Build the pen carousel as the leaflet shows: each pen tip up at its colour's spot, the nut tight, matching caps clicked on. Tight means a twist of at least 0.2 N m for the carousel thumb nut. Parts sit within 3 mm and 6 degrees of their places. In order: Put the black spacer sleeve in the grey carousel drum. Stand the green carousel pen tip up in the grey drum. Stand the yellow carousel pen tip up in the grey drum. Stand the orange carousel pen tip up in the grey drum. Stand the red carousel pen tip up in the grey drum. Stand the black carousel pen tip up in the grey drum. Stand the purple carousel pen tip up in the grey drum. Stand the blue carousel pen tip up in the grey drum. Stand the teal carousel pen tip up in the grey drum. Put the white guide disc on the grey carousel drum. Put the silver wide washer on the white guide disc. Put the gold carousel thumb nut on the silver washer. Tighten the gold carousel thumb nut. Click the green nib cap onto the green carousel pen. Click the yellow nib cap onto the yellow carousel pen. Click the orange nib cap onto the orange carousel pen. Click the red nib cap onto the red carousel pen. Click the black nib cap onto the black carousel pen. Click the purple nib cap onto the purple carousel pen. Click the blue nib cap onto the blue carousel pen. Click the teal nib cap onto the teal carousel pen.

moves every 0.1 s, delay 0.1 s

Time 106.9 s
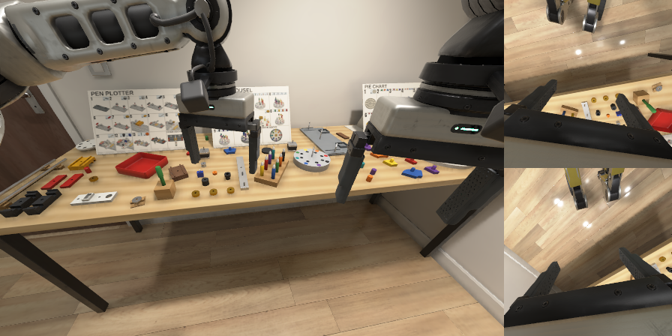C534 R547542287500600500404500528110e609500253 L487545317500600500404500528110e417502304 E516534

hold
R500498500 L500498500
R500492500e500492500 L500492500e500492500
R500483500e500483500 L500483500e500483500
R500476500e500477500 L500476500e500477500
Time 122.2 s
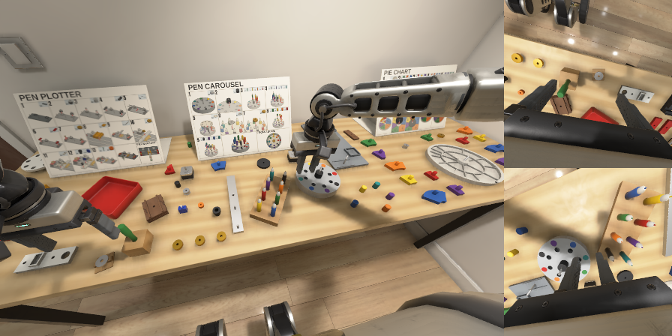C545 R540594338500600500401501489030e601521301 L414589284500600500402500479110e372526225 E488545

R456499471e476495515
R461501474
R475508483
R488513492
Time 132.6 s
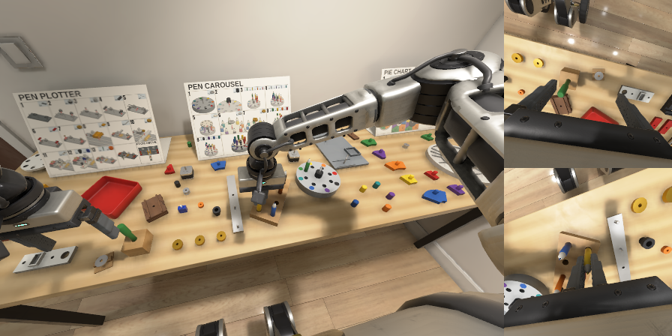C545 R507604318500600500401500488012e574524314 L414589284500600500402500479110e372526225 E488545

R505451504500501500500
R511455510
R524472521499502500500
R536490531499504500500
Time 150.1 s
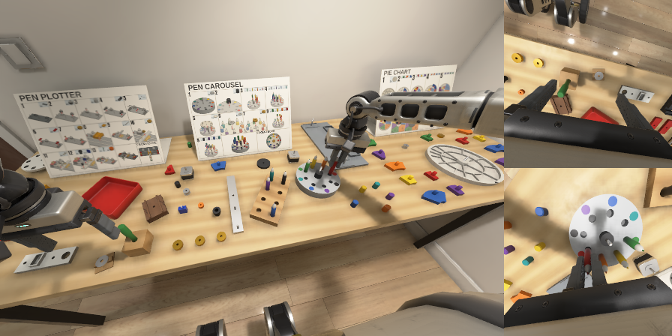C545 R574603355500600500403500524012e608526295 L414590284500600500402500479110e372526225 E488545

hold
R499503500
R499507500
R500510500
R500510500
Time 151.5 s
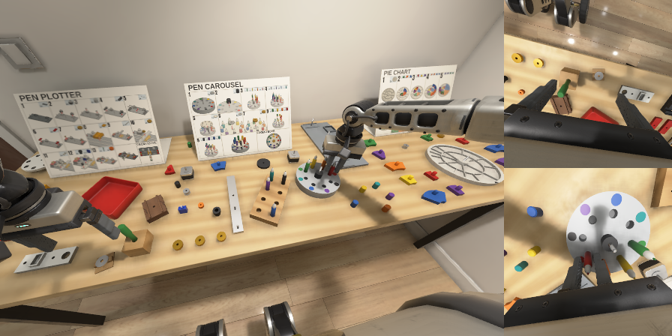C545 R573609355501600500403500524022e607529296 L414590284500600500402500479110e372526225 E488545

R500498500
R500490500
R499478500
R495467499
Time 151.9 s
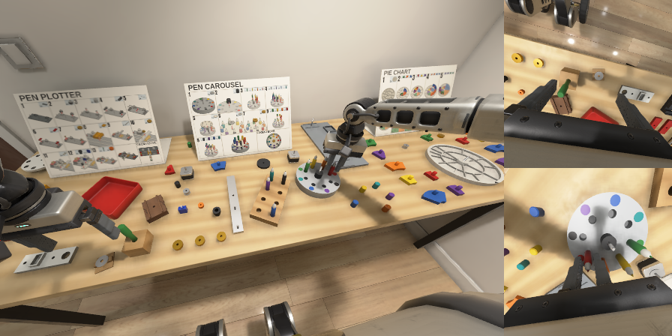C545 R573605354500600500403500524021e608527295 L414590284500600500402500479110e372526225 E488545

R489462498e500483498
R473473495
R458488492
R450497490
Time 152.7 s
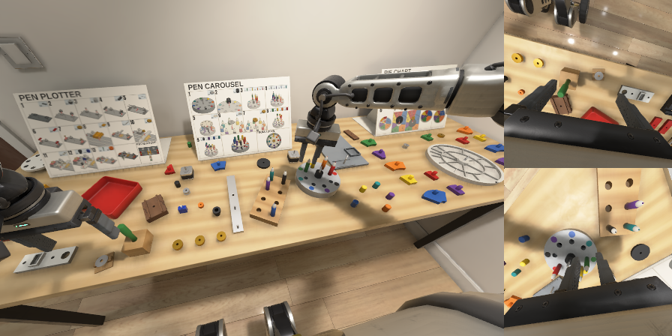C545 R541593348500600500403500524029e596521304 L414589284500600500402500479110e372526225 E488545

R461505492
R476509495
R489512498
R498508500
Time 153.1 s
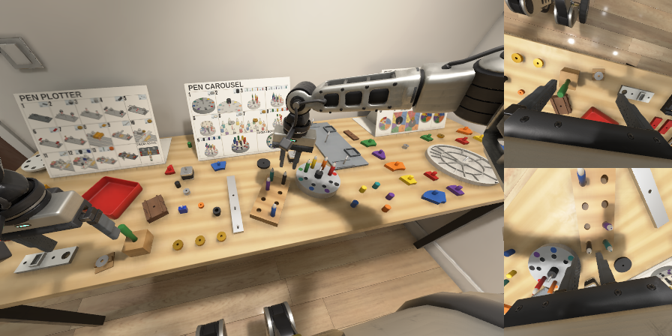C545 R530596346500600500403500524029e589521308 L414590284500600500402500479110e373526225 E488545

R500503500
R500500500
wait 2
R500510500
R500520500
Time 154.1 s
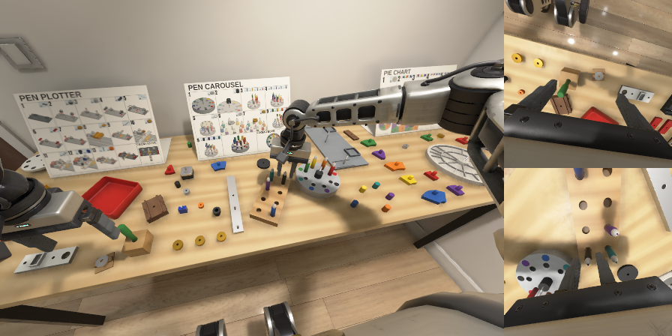C545 R530607346500600499403500524029e587526310 L414590284500600500402500479110e372526225 E488545

R500507500
hold
hold
R500500500500500500471
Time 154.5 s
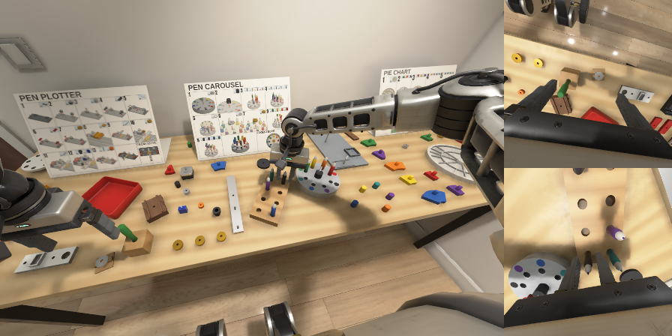C545 R530611346500600500403500524029e586528310 L414590284500600500402500479110e372526225 E488545

hold
hold
hold
R500498500
R500488500
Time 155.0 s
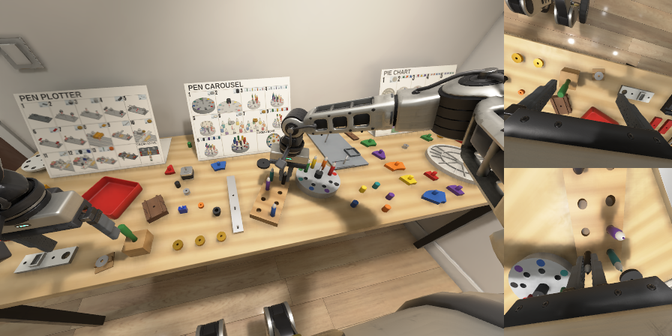C545 R530611346500600500403500524013e586528310 L414590284500600500402500479110e372526225 E488545

R500476500
R500463500e505480496
R502456500
R514460500
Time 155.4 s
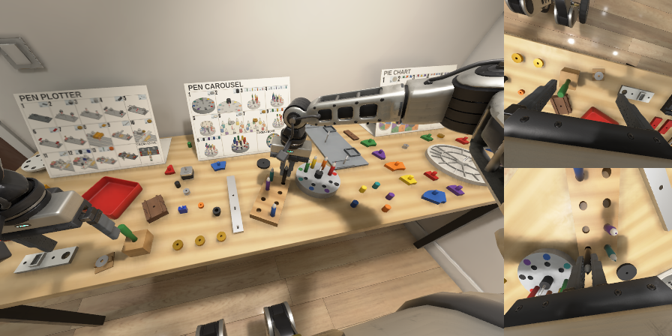C545 R530599346500600500403500524013e588521309 L414589284500600500402500479110e372526225 E488545

R529470500
R543484500
R550494500
R553500500500500499500
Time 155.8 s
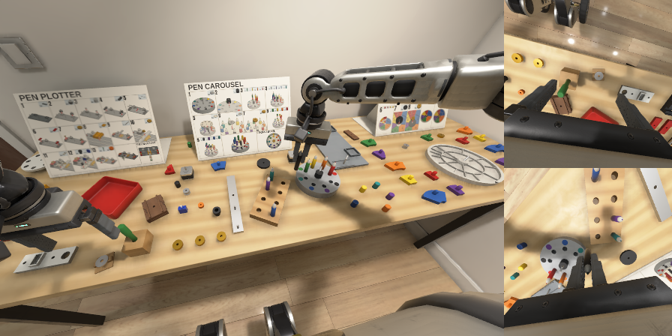C545 R540589346499600500403499524013e597519303 L414589284500600500402500479110e372526225 E488545

R553501500
R552503500e526505475
R549508500e520504479
R533522500
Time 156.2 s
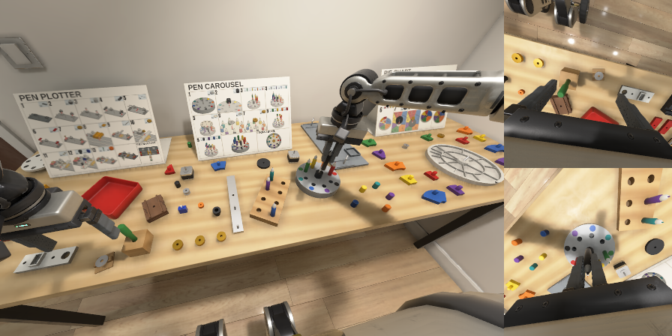C545 R563589346500600500403500524013e610521292 L414589284500600500402500479110e372526225 E488545

R515534500
R504532500
R500521500
R499509500
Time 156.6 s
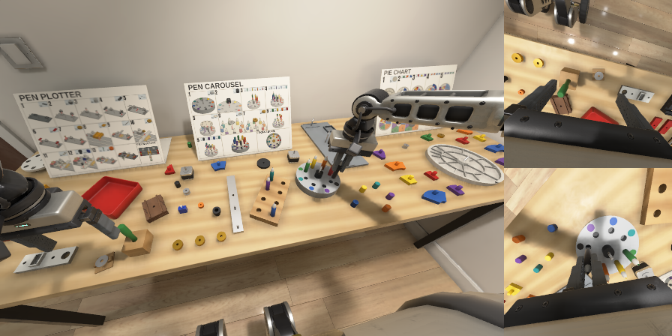C545 R572601346500600500403500524013e612525290 L414589284500600500402500479110e372526225 E488545

hold
hold
R500500500
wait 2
R500504500
R500508500
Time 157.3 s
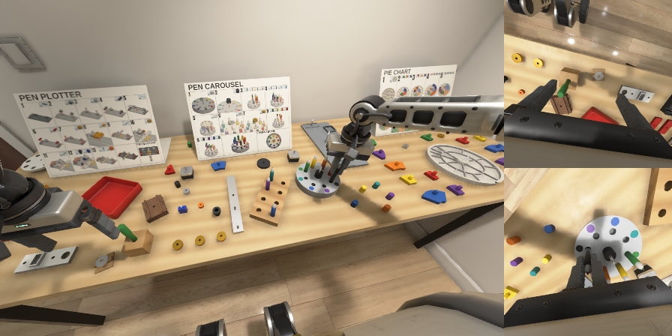C545 R572603346500600500403500524013e612526290 L414589284500600500402500479110e372526225 E488545

R500510500
R500510500
R500510500
R500510500
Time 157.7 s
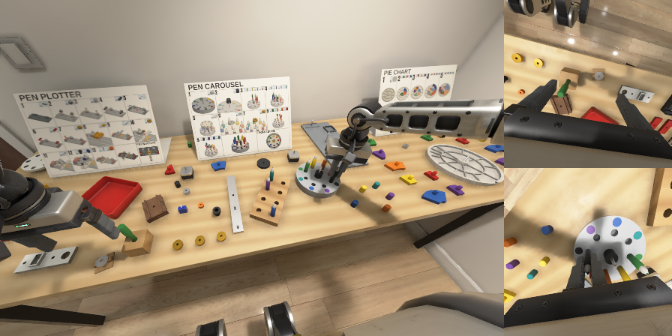C545 R572607346500600500403500524013e612527291 L414589284500600500402500479110e372526225 E488545

hold
hold
hold
hold
R500500500500500500510
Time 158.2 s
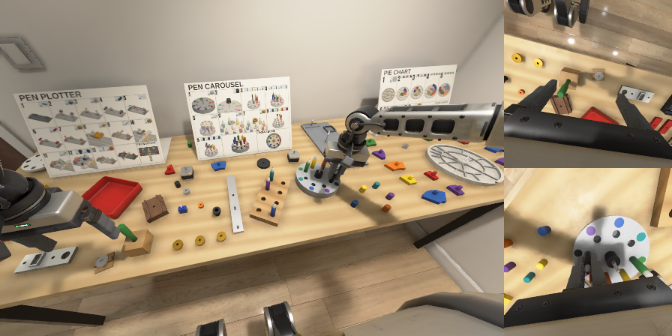C545 R572609346500600500403500524013e611528292 L414589284500600500402500479110e372526225 E488545

R500500500500500500509
hold
hold
R500499500
R500489500
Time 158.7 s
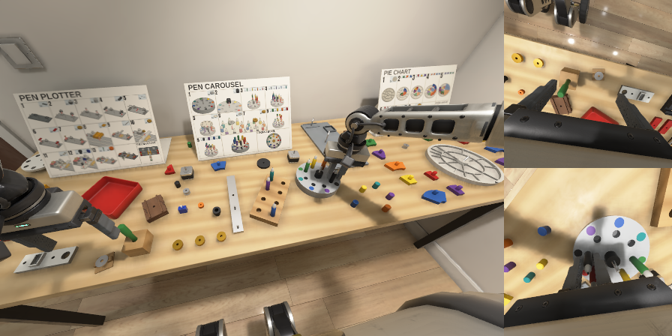C545 R572609346500600500403500524022e611528292 L414589284500600500402500479110e372526225 E488545

R499478500
R494466499
R487462498
R471473497e491488509
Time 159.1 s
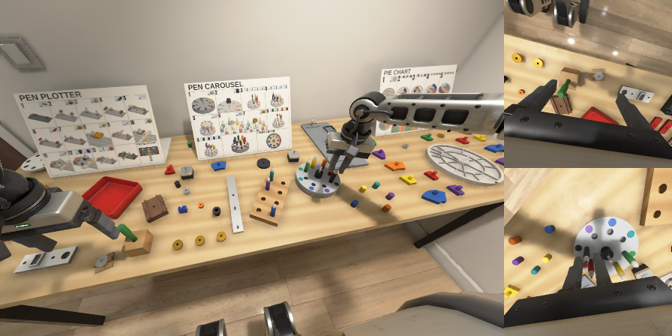C545 R570598345500600500403500524022e612525290 L414589284500600500402500479110e372526225 E488545

R456489495e482489518
R449498495e476492523
R448500494500500500508e474494523
R447499494
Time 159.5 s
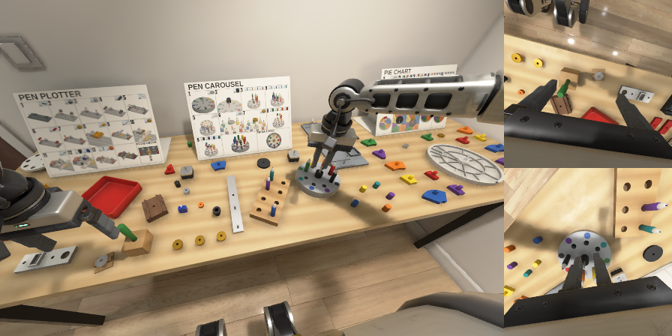C545 R552593344501600500403501524022e606521296 L414589284500600500402500479110e373526225 E488545

R447499494
R448499494
R449500495
R453502495e465498517
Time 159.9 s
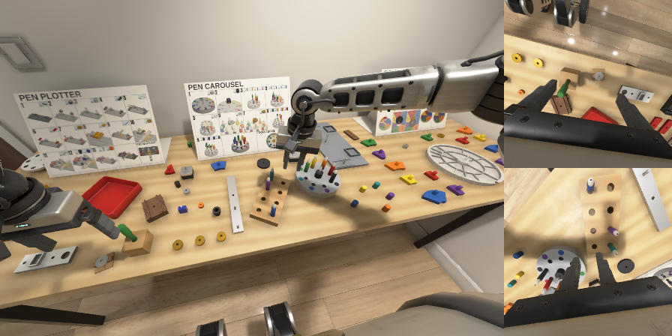C545 R530593341501600500403501524030e592519306 L414589284500600500402500479110e372526225 E488545

R459505495e467499514
R474509497
R488512499
R497508500
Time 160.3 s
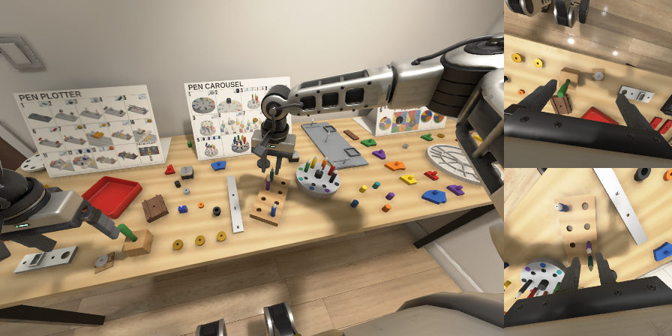C545 R515596339501600500403501524030e579519312 L414589284500600500402500479110e373526225 E488545

R500503500
hold
hold
hold
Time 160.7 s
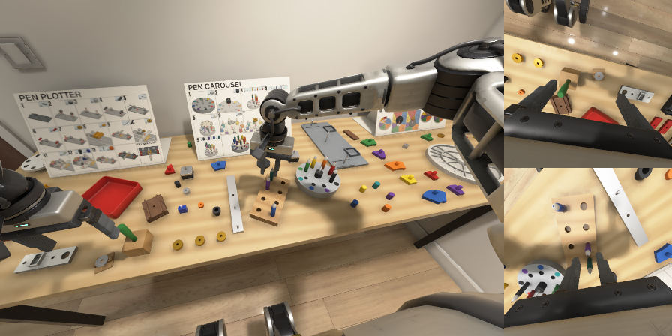C545 R515597339500600500403500524030e578521313 L414589284500600500402500479110e372526225 E488545

R500510500
R501520500
R501527500
R500527500
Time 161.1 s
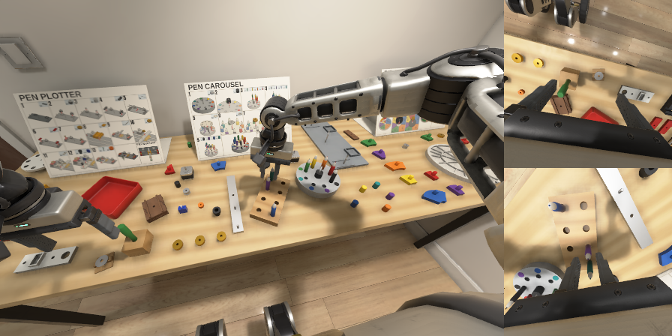C545 R515603339500600500403500524030e578523313 L414589284500600500402500479110e372526225 E488545

R500522500
R500514500
R500507500
hold
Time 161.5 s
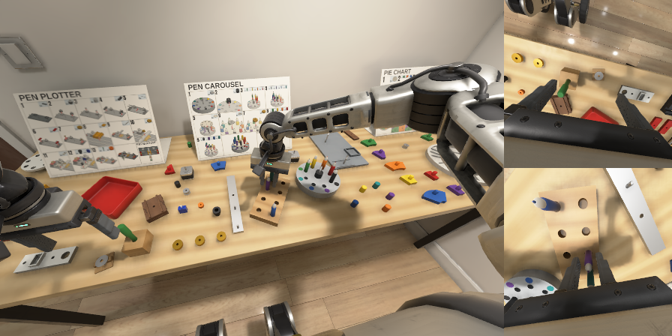C545 R515611339500600500403500524030e577528314 L414589284500600500402500479110e372526225 E488545

hold
R500500500500500500471
hold
hold
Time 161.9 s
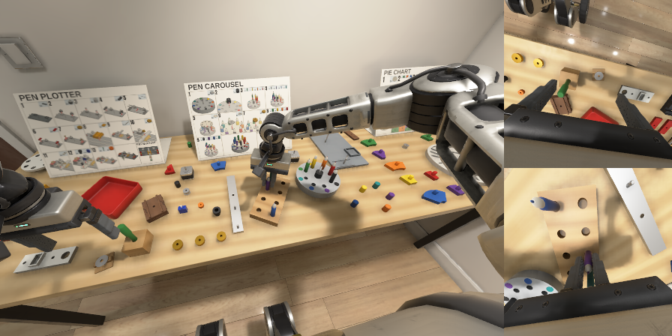C545 R515611339500600500403500524013e576528314 L414589284500600500402500479110e372526225 E488545

hold
R500498500
R500487500
R500474500
R500459500
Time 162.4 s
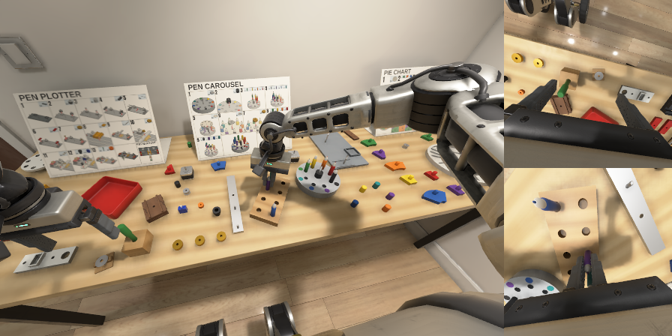C545 R515609339500600500403500524013e577527314 L414589284500600500402500479110e372526225 E488545

R503452500e509475494
R520460501e521478489
R538475501e533487484
R551489501
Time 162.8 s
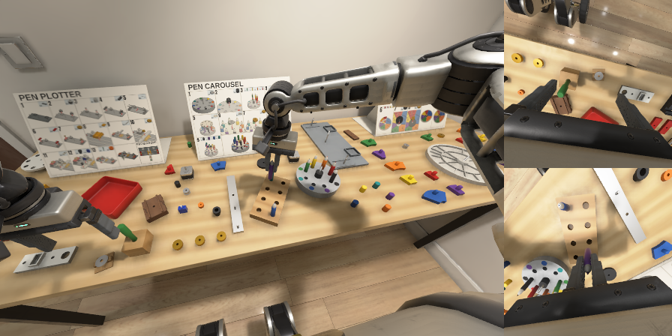C545 R518591340500600501403500524013e582518311 L414589284500600500402500479110e373526225 E488545

R556497501
R557500501
R557500502
R557501502
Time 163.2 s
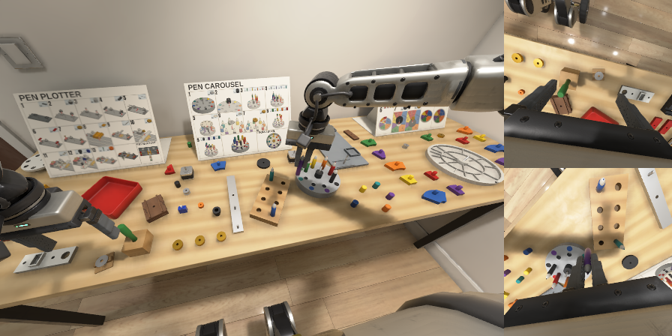C545 R541589340500600500403500524013e600518301 L414589284500600500402500479110e372526225 E488545

R554505502
R539520501e517508483
R521535500e506507494
R507534501e499508502 Le500499501
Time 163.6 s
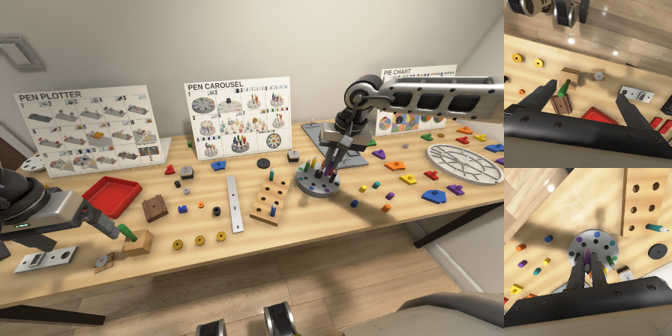C545 R563594341500600500403500524013e612523290 L414589284500600500402500479110e372526225 E488545

R501523500
R500510500
R500504500
hold
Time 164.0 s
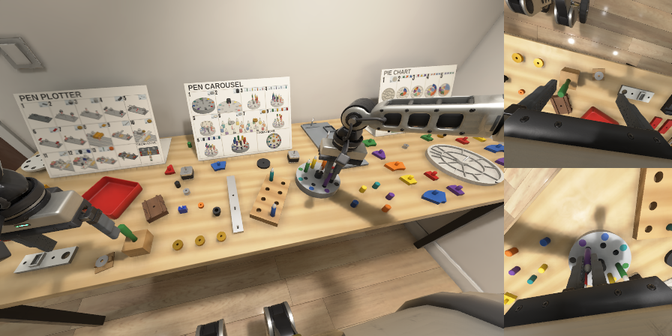C545 R564603341500600500403500524013e612525291 L414589284500600500402500479110e372526225 E488545

hold
hold
R500503500
R500507501
R500510501
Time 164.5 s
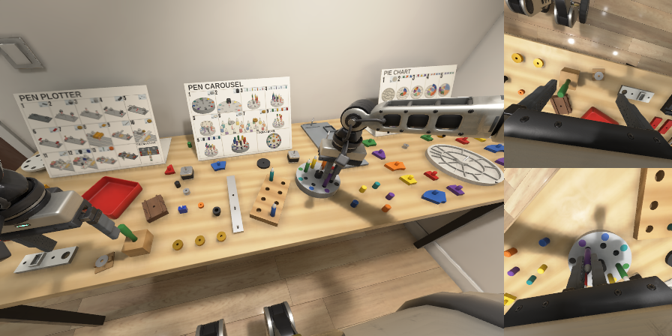C545 R564604341500600500403500524013e611525292 L414589284500600500402500479110e373526225 E488545

R500510500
R500511500
R500510500
R500506500
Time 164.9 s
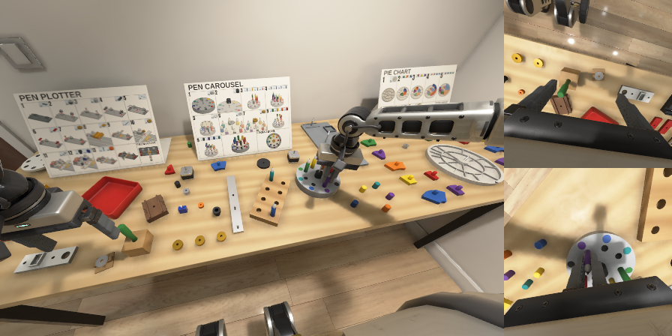C545 R564609341500600500403500524013e610527293 L414589284500600500402500479110e372526225 E488545

hold
hold
R500500500500500500510
R500500500500500500509
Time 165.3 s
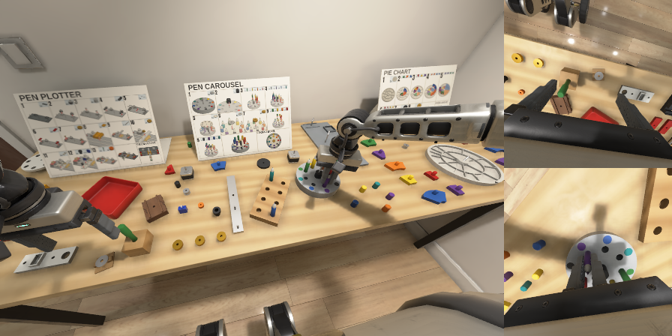C545 R564609341500600500403500524016e610527293 L414589284500600500402500479110e373526225 E488545

R500499500
R500490500
R499479500
R497467498
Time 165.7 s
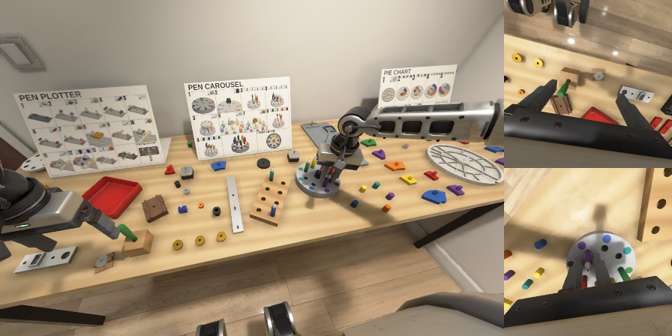C545 R564605341500600500403500524022e611526292 L414589284500600500402500479110e372526225 E488545

R491462495
R477472487
R464488479e491491509
R457497476e485492515
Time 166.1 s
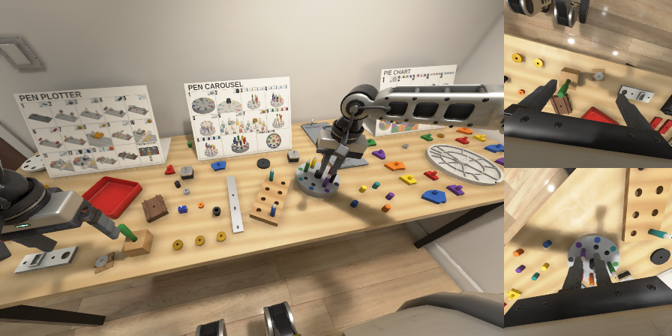C545 R557594337500600500403500524022e612523291 L414589284500600500402500479110e372526225 E488545

R456499475499500500508e482491517
R456499475
R456499475
R456499475500500501500
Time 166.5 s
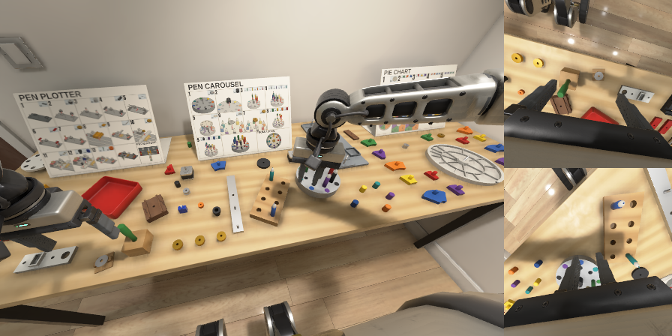C545 R537593325501600500403501524030e601519300 L414589284500600500402500479110e372526225 E488545

R457500475
R461502477
R466506481
R479510488
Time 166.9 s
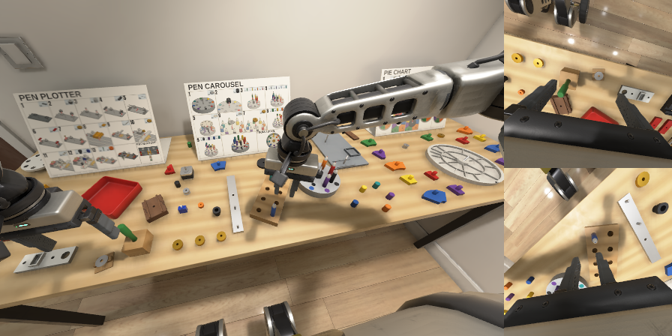C545 R522593316500600500403500524030e592518306 L414589284500600500402500479110e373526225 E488545

R491511495e490501505
R498508499
hold
R500500500
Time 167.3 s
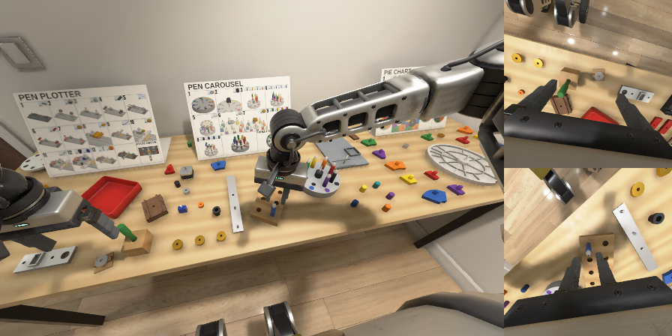C545 R518597314500600500403500524030e586519309 L414589284500600500402500479110e372526225 E488545

hold
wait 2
R500510500
R500520500
R500527500
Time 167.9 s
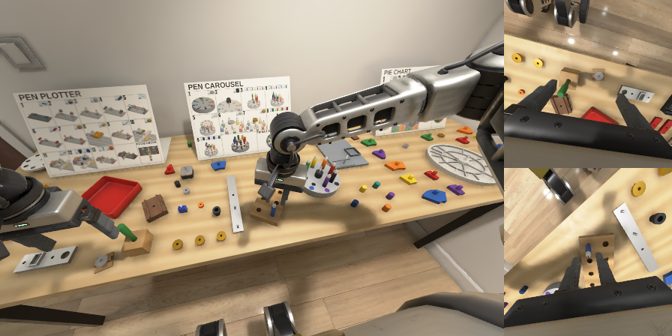C545 R518600314500600500403500524030e586519310 L414589284500600500402500479110e372526225 E488545

R500527500
R500521500
R500514500
R500507500
